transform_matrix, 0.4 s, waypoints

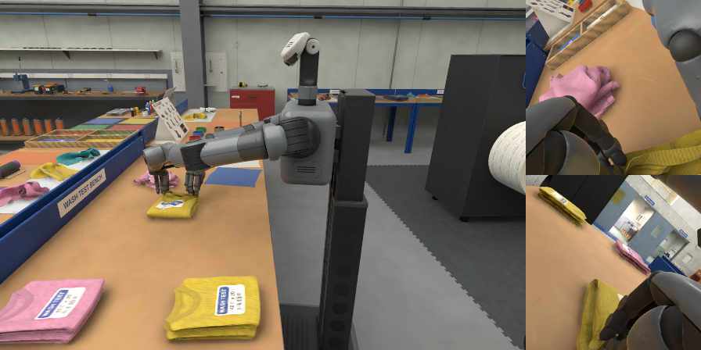R 505 -135 47, 5 34 -94, 13 93 34, 0, tips 16 45 121, 24 56 124, 6 56 124, -13 51 121. L 642 -124 45, 0 0 -100, -32 95 0, 0, tips 16 -44 121, 24 -57 124, 6 -56 124, -13 -52 121. Base. Camera 78 1122 606, 10 -93 -35, -99 -11 1
right matrix: -0.991 0.126 0.046 0.505 0.134 0.932 0.336 -0.135 0.000 0.339 -0.941 0.047; gripper: 0.000; thumb: 0.016 0.045 0.121; index: 0.024 0.056 0.124; middle: 0.006 0.056 0.124; ring: -0.013 0.051 0.121
left matrix: -0.948 -0.318 -0.002 0.642 -0.318 0.948 -0.003 -0.124 0.003 -0.002 -1.000 0.045; gripper: 0.000; thumb: 0.016 -0.044 0.121; index: 0.024 -0.057 0.124; middle: 0.006 -0.056 0.124; ring: -0.013 -0.052 0.121
base: 0.000 0.000 0.000

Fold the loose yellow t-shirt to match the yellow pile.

right matrix: -0.991 0.125 0.046 0.502 0.133 0.932 0.336 -0.136 -0.001 0.339 -0.941 0.041; thumb: 0.021 0.068 0.108; index: 0.023 0.039 0.117; middle: 0.006 0.047 0.120
left matrix: -0.948 -0.318 -0.003 0.642 -0.318 0.948 -0.003 -0.126 0.003 -0.002 -1.000 0.039; thumb: 0.021 -0.067 0.109; index: 0.024 -0.040 0.117; middle: 0.006 -0.048 0.120
